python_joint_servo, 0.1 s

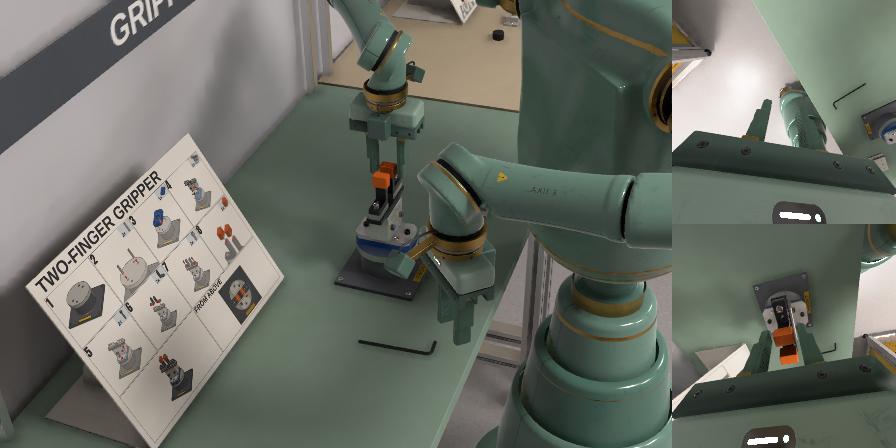R joints 98 43 -98 128 -123 101 7, 348 -151 1046, 0 0 -100, -74 68 0, 36. L joints 113 58 -109 110 129 -100 81, 440 290 1094, 1 0 -100, 1 -100 0, 34. Torso joints 396. Base. Camera 855 1140 1923, -25 -78 -58, -94 34 -6
right.servo_j([1.709, 0.749, -1.718, 2.242, -2.146, 1.765, 0.115])
right.gripper.move(0.036)
left.servo_j([1.980, 1.011, -1.906, 1.917, 2.250, -1.750, 1.419])
left.gripper.move(0.034)
torso.move(0.396)
base.move(0.000, 0.000, 0.000)

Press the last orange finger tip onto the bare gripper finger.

right.servo_j([1.734, 0.750, -1.702, 2.244, -2.121, 1.785, 0.104])
left.servo_j([1.980, 1.011, -1.906, 1.918, 2.250, -1.750, 1.420])
